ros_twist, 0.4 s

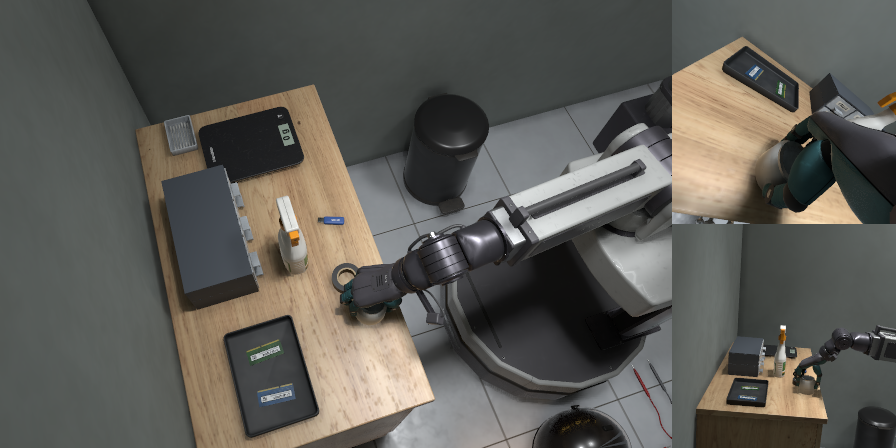R 641 53 816, 0 1 -100, 97 -26 0, 55, tips 15 12 123, 21 81 123, 4 83 123, -13 78 119, -28 77 107. Camera 802 340 1859, -13 -42 -90, -95 31 0

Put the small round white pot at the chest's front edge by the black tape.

twist: {linear: {x: 0.000, y: -0.002, z: -0.005}, angular: {x: 0.00, y: 0.00, z: 0.00}}
gripper: {position: 0.043}
thumb: {thumb_x: 0.001, thumb_y: -0.075, thumb_z: 0.020}
index: {index_x: 0.001, index_y: 0.044, index_z: 0.005}
middle: {middle_x: -0.002, middle_y: 0.036, middle_z: 0.006}
ring: {ring_x: 0.000, ring_y: 0.011, ring_z: 0.002}
little: {little_x: 0.000, little_y: 0.000, little_z: 0.000}
